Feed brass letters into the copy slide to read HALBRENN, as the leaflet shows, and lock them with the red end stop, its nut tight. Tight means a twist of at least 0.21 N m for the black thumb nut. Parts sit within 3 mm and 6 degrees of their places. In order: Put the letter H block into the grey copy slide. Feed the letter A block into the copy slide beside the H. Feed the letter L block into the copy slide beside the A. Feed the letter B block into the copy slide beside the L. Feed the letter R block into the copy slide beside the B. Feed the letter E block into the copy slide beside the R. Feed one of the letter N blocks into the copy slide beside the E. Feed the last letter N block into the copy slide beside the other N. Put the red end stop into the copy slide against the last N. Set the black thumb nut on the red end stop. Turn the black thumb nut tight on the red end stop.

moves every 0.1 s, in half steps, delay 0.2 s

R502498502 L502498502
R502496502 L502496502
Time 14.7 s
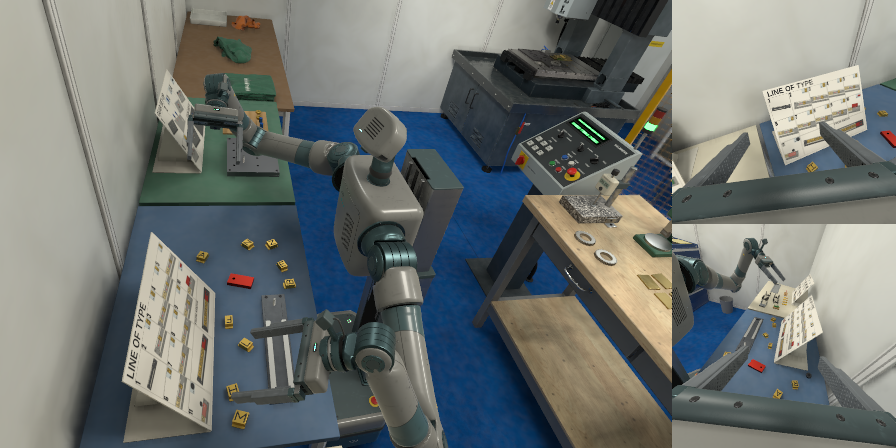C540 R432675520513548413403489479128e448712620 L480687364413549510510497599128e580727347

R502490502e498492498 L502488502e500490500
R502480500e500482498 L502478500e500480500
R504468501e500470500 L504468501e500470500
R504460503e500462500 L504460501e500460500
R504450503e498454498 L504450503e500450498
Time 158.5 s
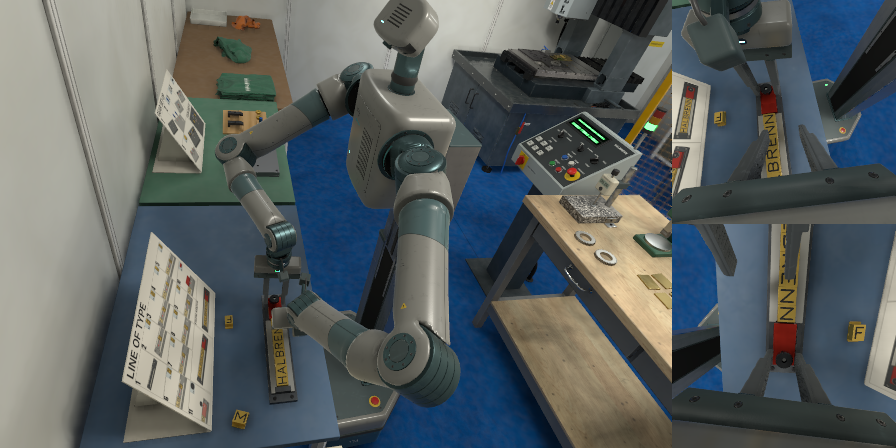C540 R487754457499600500405499470039e445669528 L502740428490587549598500519054e550634339

R502498502502364500500
R502498502502364500500
R502498502502362500500
R502498502502362498500
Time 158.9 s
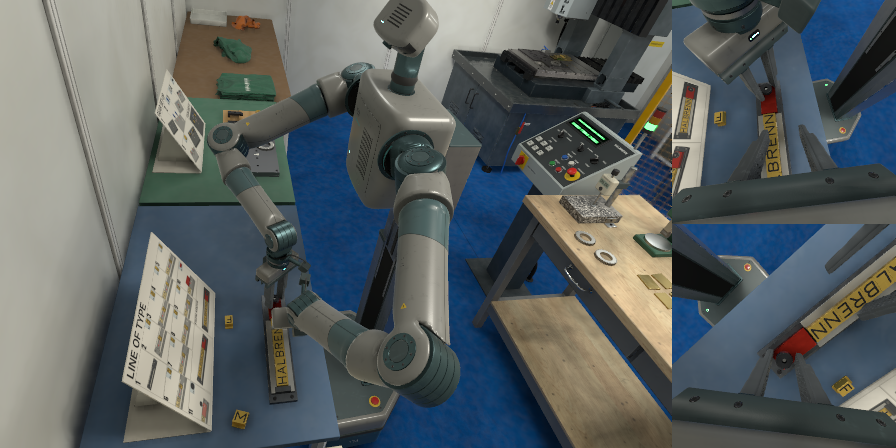C540 R487754457499600500457499410039e442657522 L502740428490587549598500519054e550634339

R499498504500364498500
R502498502500364500500
R501498504500364500500
R504496503502384500500
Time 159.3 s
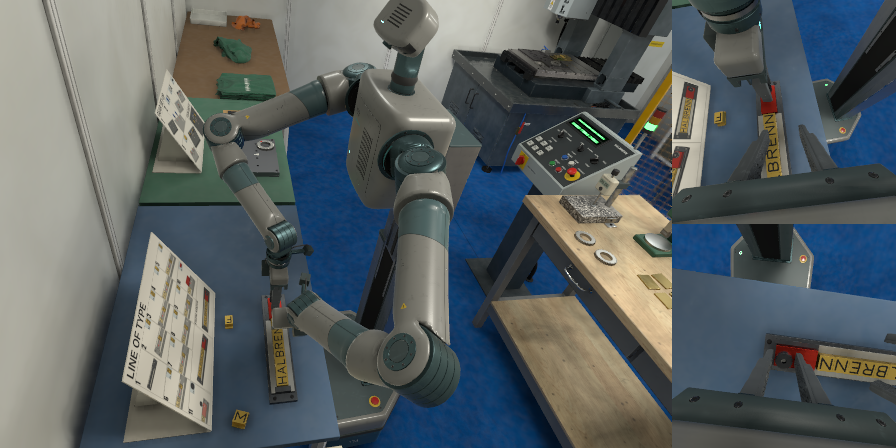C540 R487754457500600500538500407039e441647516 L502740428490587549598500519054e550634339

R502496502502428500500
R502498500500468500500
hold
hold
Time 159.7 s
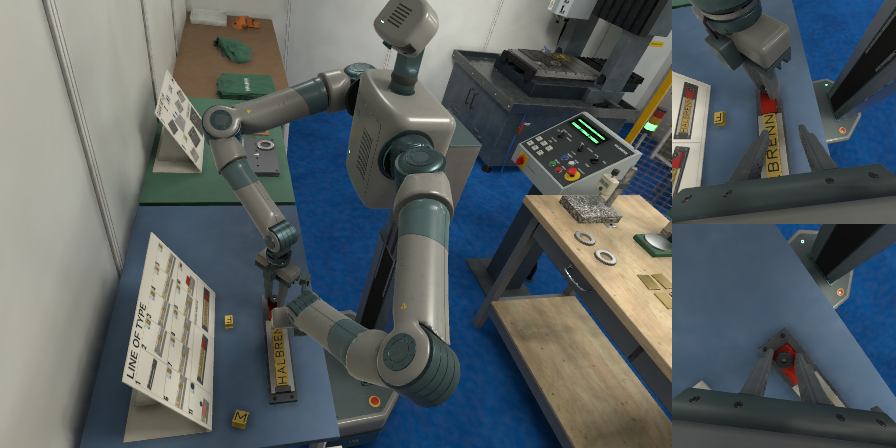C540 R488754457499600500584501446039e441641512 L502740428490587549598500519054e550634339

hold
hold
R502498502500500500476
hold
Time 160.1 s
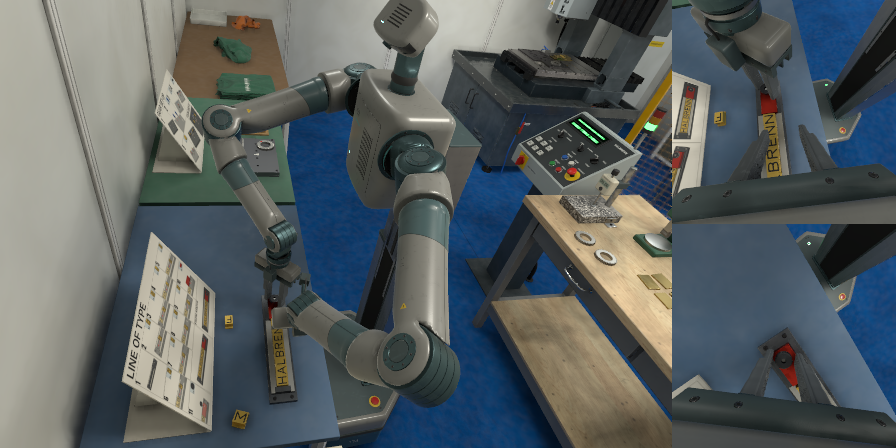C540 R487754457500600500585500448039e441641512 L501740428490587549598500519054e550634339

R502498502
hold
R502498502500506500500
R502498502500540500500e497540528
R502498502500584500500
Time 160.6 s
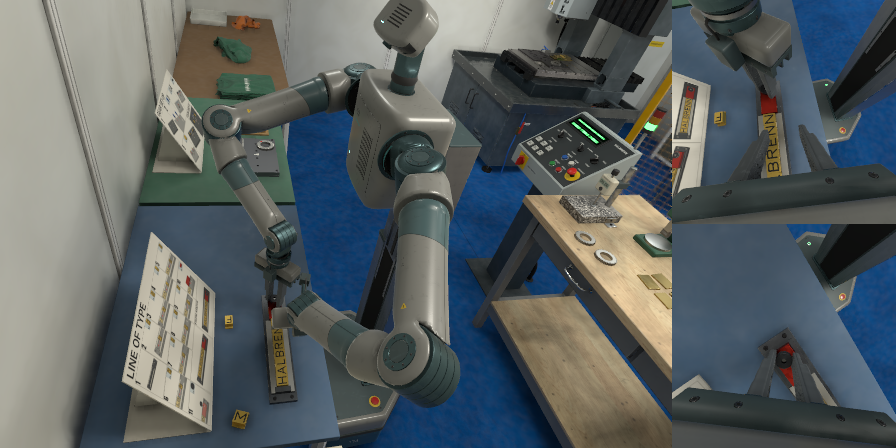C540 R487754457499600500585500448029e441641512 L502740428490587549598500519054e550634339

R502498502498618500500
R502498502498630500500
R502498502498634500500
R502498502498634500500
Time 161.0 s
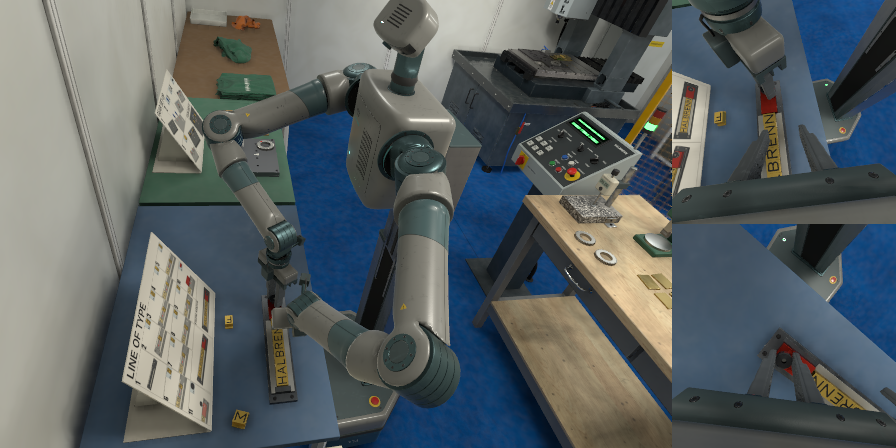C540 R487754457499600500550501413029e441652519 L501740428490587549598500519054e550634339

R502498502498634500500
R502498502498634500500
R502498502498634500500
R502498502498630500500
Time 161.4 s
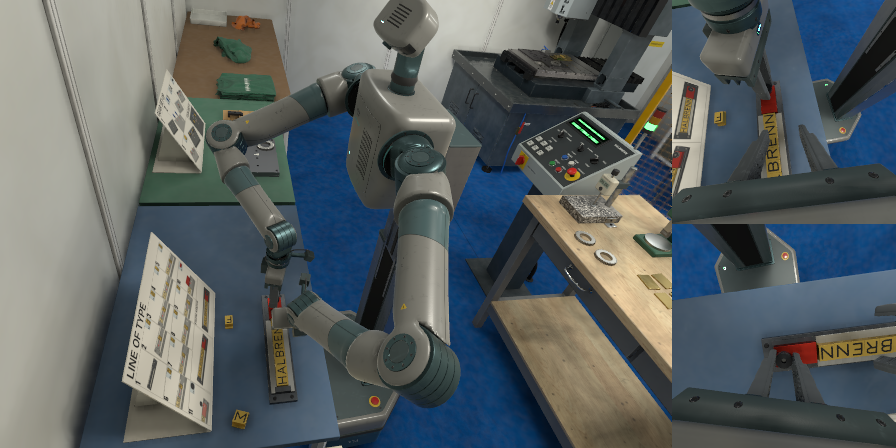C540 R487754457499600500472500404028e443662525 L502740428490587549598500519054e550634339

R501498504498606500500
R501498504498578500500
R501498504498556500500
R501498504500546500500
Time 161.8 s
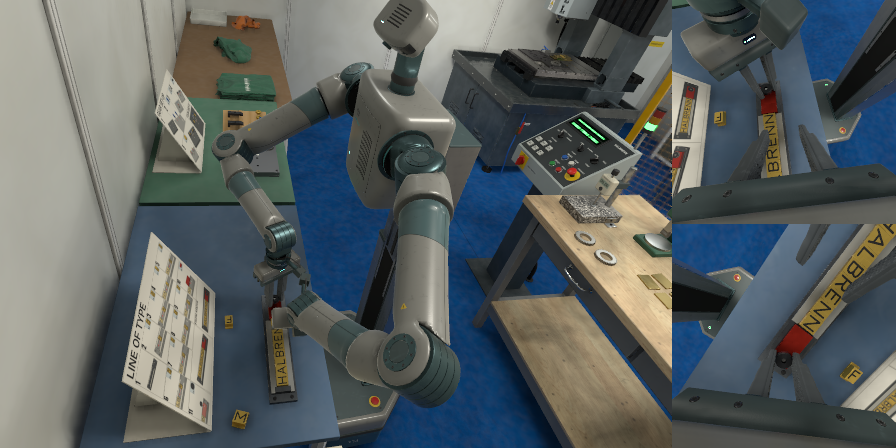C540 R487754457500600500415500447028e446671530 L502740428490587549598500519054e550634339

R501498504500544500500
R501498504500546502500
R501498504500568502500e513522507
R501498504500592500500
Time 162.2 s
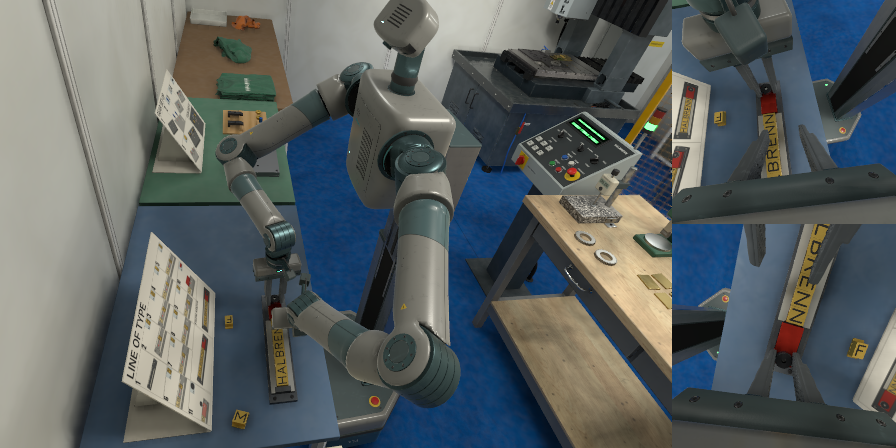C540 R487754457500600500404500474028e448675532 L502740428490587549598500519054e550634339

R501498504500614500500
R501498504500626500500
R501498504500630500500
R501498504500632500500
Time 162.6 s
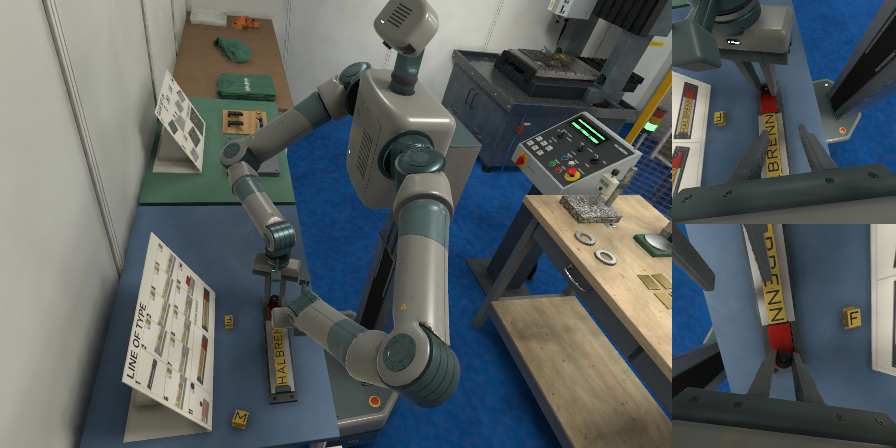C540 R487754457500600500404500529028e452683535 L501740428490587549598500519054e550634339

R503498505500634500500
R504498503500634500500
R503498505500614500500e535538507
R504498503498588500500e506506499
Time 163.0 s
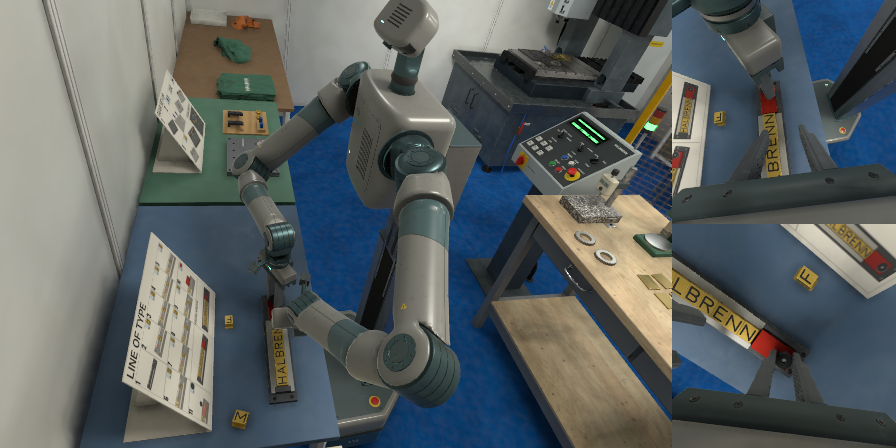C540 R487754457500600500454500589028e461694538 L502740428490587549598500519054e550634339

R504498503500566502500e481480494
R504498503500558500500e481478494
R504498503500554500500
R504498503500554500500e493492497
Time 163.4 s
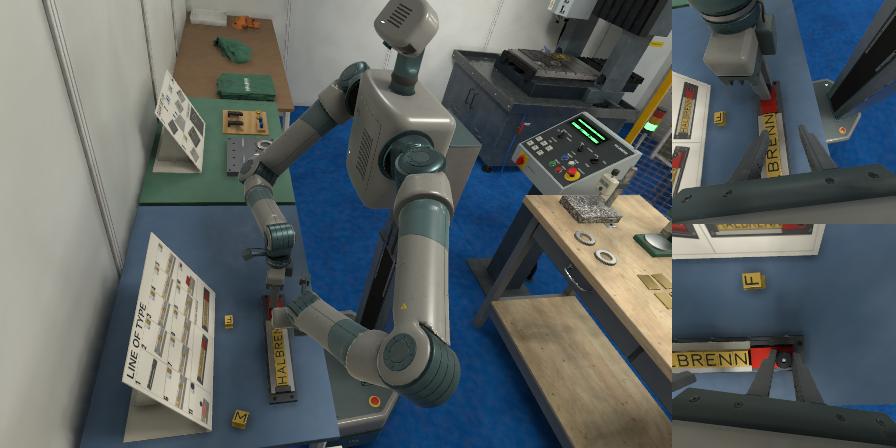C540 R487754457499600500507500600028e461694538 L501740428490587549598500519054e550634339

R504498503500554500500e494496497
R504498503500554500500
R502498502500554500500
R502498502500556500500
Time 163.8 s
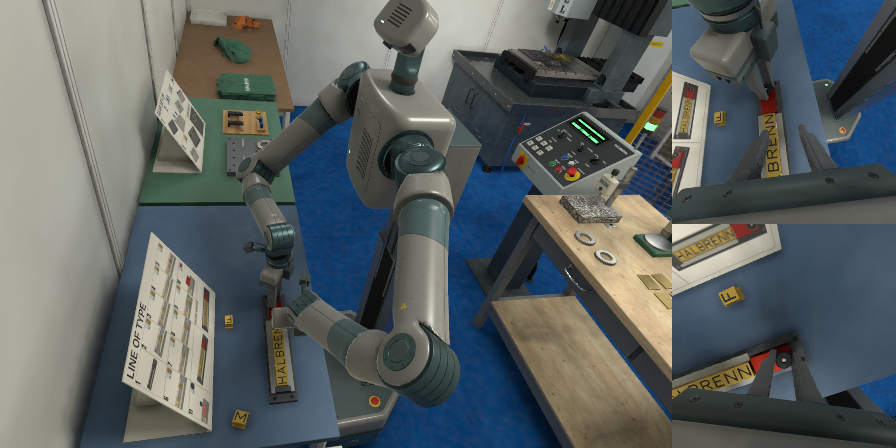C540 R487754457500600500538500592029e461694538 L502740428490587549598500519054e550634339

R502498502500490500500
hold
hold
hold
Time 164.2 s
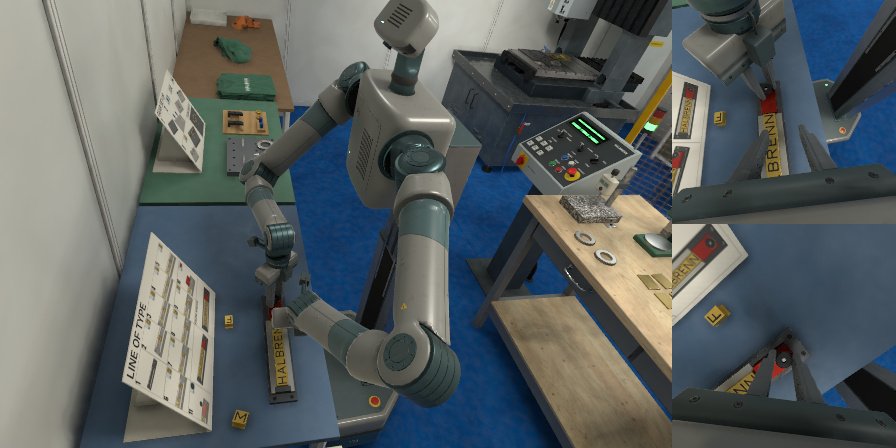C540 R487754457500600500552500585029e462694538 L502740428490587549598500519054e550634339

hold
R504498503500512500500
R504498503500526500500
R502498502500540500500
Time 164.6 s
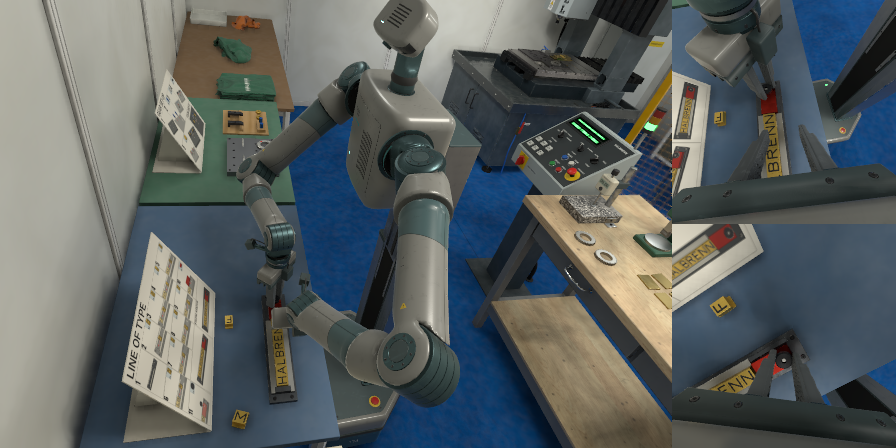C540 R487754457500600500546500589028e462694538 L501740428490587549598500519054e550634339

R502498502500546500500
R502498502500546500500
R502498502500544502500
R502498502500530502500
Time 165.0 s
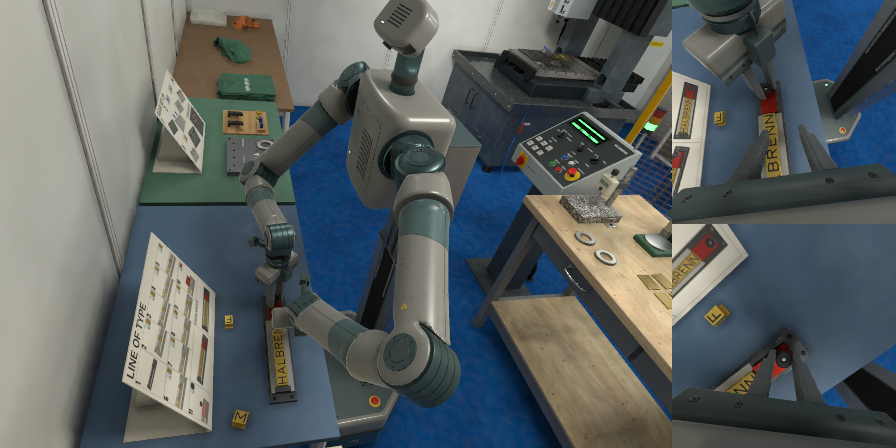C540 R487754457500600500564500577030e465698538 L502740428490587549598500519054e550634339

hold
hold
hold
hold
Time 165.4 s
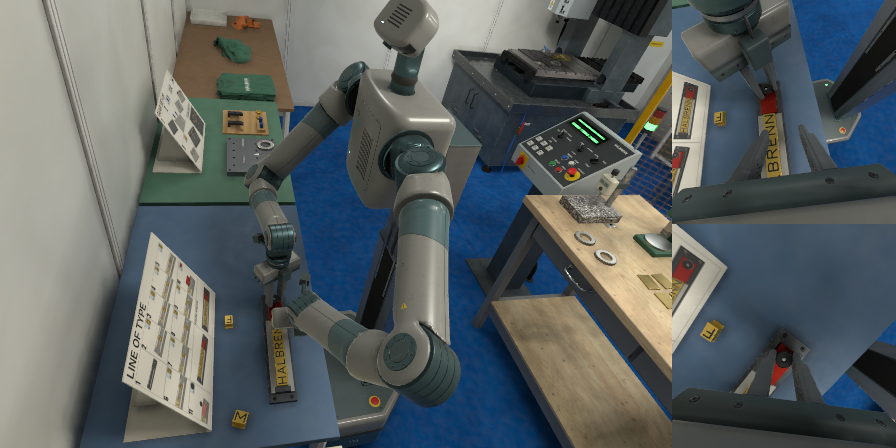C540 R487754457499600500576500565029e467700538 L502740428490587549598500519054e550634339

hold
R501498504
hold
hold
R501498504500516500500
R501498504500528500500
R501498504500526500500
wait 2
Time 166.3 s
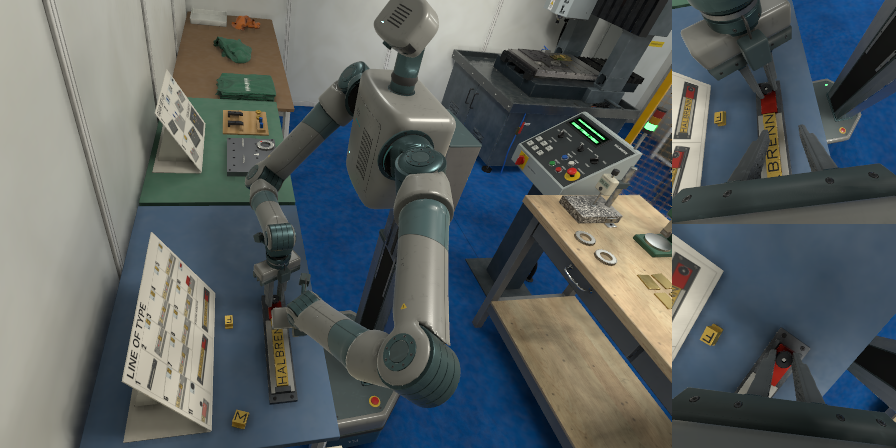C540 R487754457499600500582500558029e469701539 L501740428490587549598500519054e550634339

hold
R504498503500520500500
R504498503500534500500
R502498502500534500500
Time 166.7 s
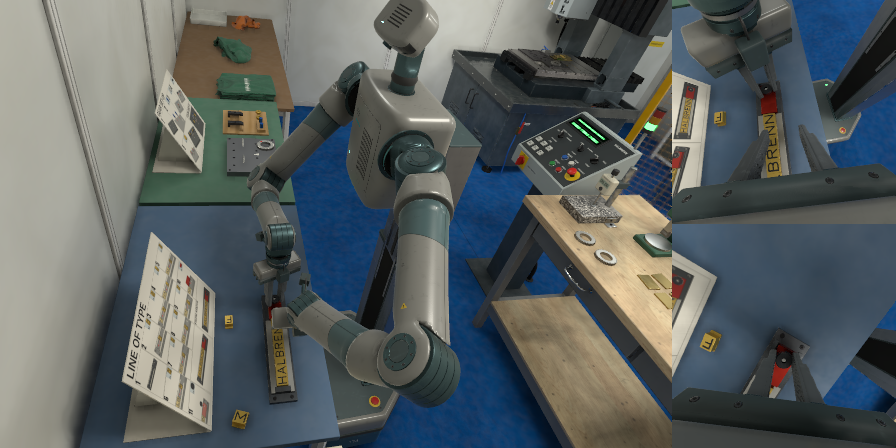C540 R487754457499600500584500555029e470702539 L502740428490587549598500519054e550634339

R501498504
hold
hold
hold
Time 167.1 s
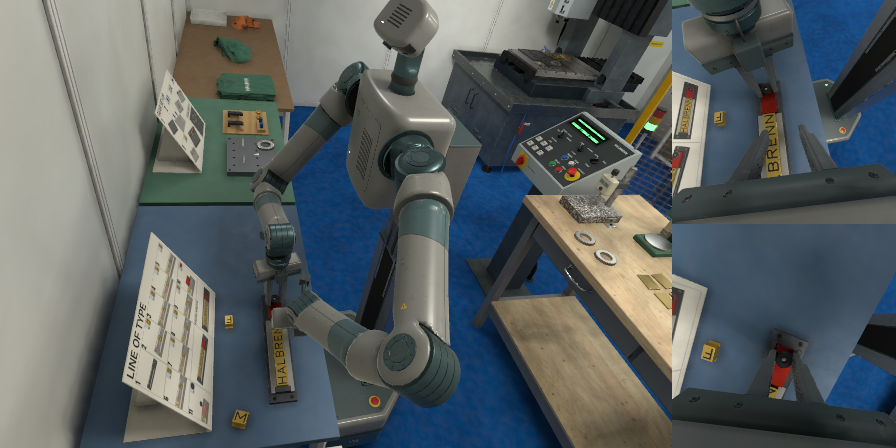C540 R487754457499600500591501541029e472703539 L502740428490587549598500519054e550634339

R501498504500502500515
hold
hold
hold
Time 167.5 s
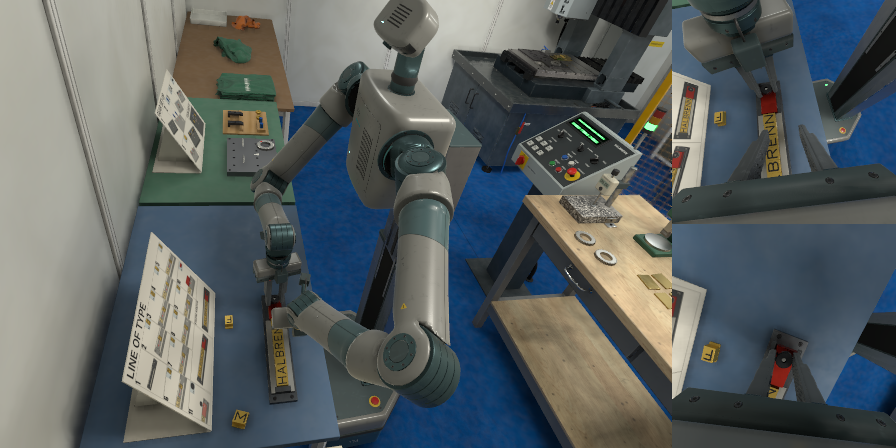C540 R487754458499600500591500540044e472703539 L502740428490587549598500519054e550634339

R502482502496500501516
R505450507493498503500
R507428516484498507500e495502524
R511428525473498513500e507516550
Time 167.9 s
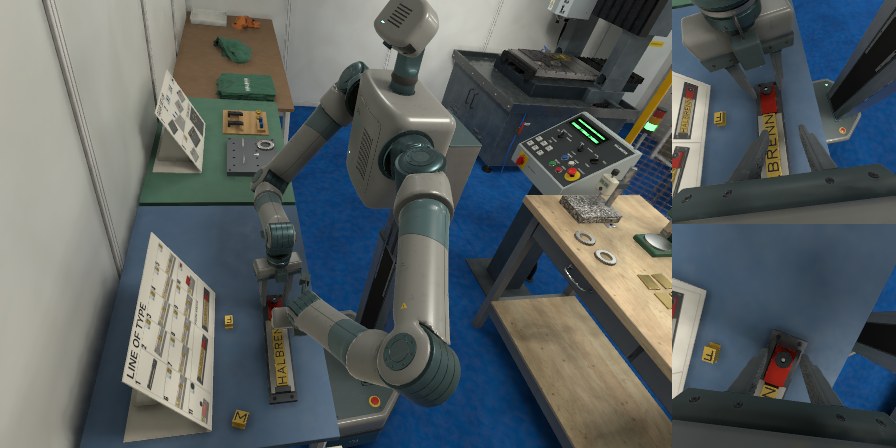C540 R488751458499600499591502540060e472703540 L502740428490587549598500519054e550634339

R516442534464500517500e521530580
R517454538458500518500e528534595
R517462538460500519500e530530596
R514470531464502515500e530524587
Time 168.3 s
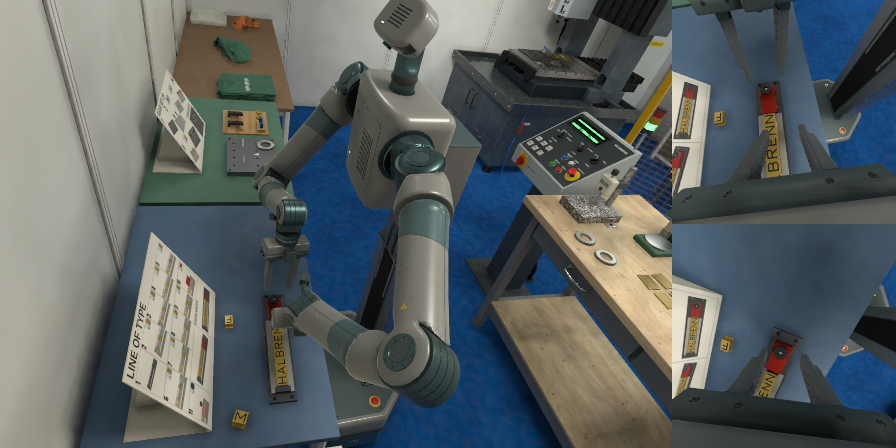C540 R490740462490597480590517539060e474707551 L502740428490587549598500519054e550634339

R512476523475502511500e524514564
Re514506535
R503494507495500503500
hold
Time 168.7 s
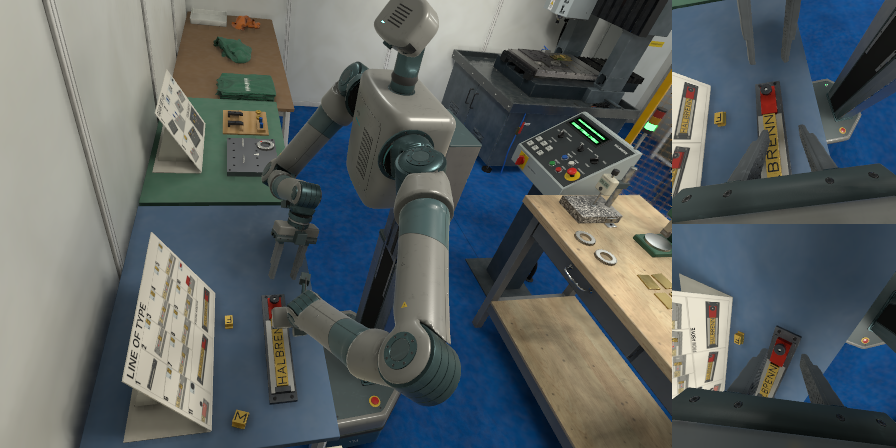C540 R491735467483592464589530534060e478710563 L502740429490587549598500519054e550634339

hold
hold
R504498503
hold
hold
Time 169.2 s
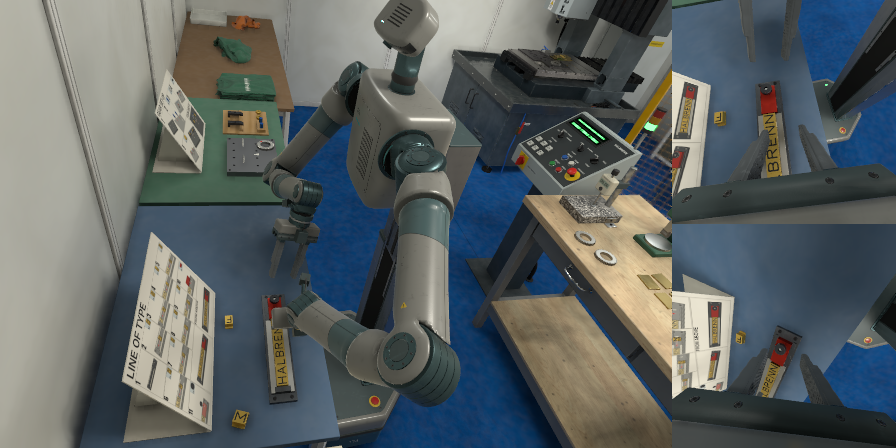C540 R491735467482591463589531534060e479710564 L502740428490587549598500519054e550634339

hold
hold
hold
hold
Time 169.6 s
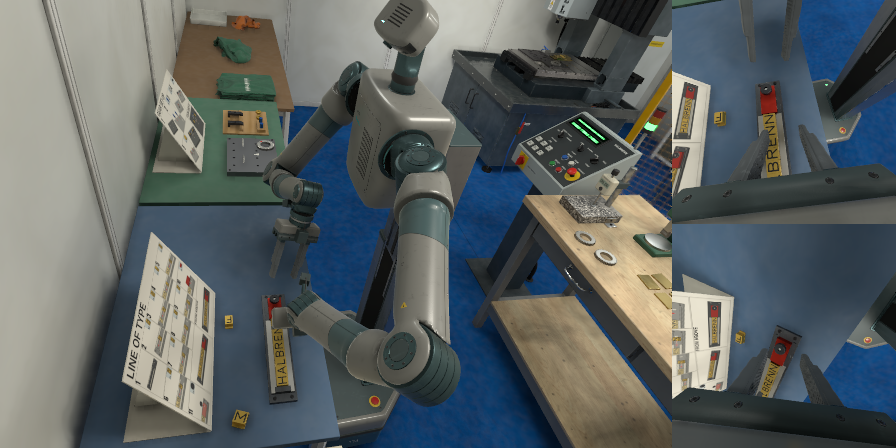C540 R492735467482591464589531534060e479710564 L502740428490587549598500519054e550634339

hold
hold
hold
hold
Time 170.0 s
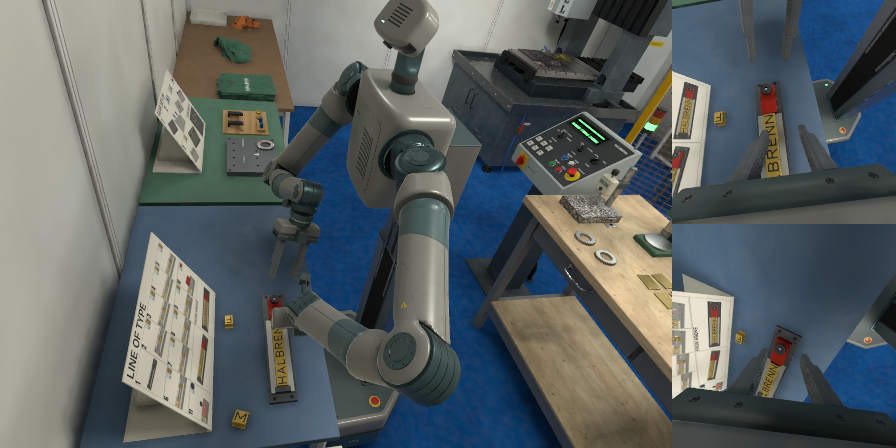C540 R492735467482591463589531534060e479710564 L502740428490587549598500519054e550634339

done
